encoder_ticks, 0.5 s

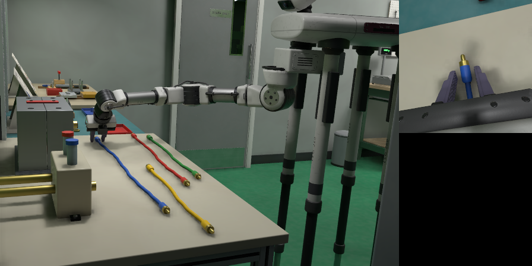R joints 40 85 -91 68 -132 94 99, 916 -189 866, 20 -58 -79, -94 -33 0, 34. Torso joints 612. Base. Camera 699 1576 1281, -11 -97 -21, -99 10 6
2498,3013,1018,2821,547,3114,3172,34,612,0,0,2048

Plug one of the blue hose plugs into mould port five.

2498,3009,1015,2819,545,3110,3174,0,611,0,0,2048
